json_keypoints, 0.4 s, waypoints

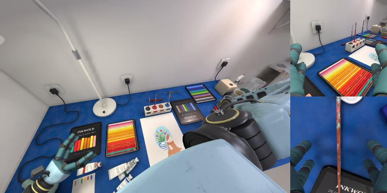R 104 -583 33, -2 0 -100, -7 100 0, 87, tips 19 -51 131, 19 52 131, -19 52 131, -19 -52 131. L 366 117 193, 38 -93 0, -93 -38 0, 112, tips 19 66 131, 19 -66 131, -19 -66 131, -19 66 131. Base. Head -34 49. Camera 115 -45 657, 54 -37 -75, -56 -83 0
{"right": {"points": [106.3, -582.8, 152.7, 107.4, -636.3, 32.8, 99.8, -529.9, 32.7], "thumb": [18.6, -50.8, 131.3], "index": [18.6, 52.0, 131.3], "middle": [-18.6, 52.1, 131.4], "ring": [-18.6, -51.9, 131.4]}, "left": {"points": [320.6, 228.1, 193.6, 304.6, 92.1, 193.1, 426.7, 141.6, 193.2], "thumb": [18.6, 66.0, 131.1], "index": [18.6, -66.1, 131.0], "middle": [-18.6, -66.1, 131.1], "ring": [-18.6, 66.1, 131.1]}, "base": [0.0, 0.0, 0.000], "head": [-0.599, 0.852]}

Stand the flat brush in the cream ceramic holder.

{"right": {"points": [108.3, -581.7, 147.3, 108.2, -618.2, 27.4, 103.0, -545.7, 27.3], "thumb": [18.6, -31.6, 131.3], "index": [18.6, 34.4, 131.4], "middle": [-18.6, 34.5, 131.5], "ring": [-18.6, -34.3, 131.5]}, "left": {"points": [320.8, 228.0, 193.5, 304.9, 92.0, 193.0, 426.9, 141.5, 193.1]}, "base": [-0.1, -0.1, 0.000]}
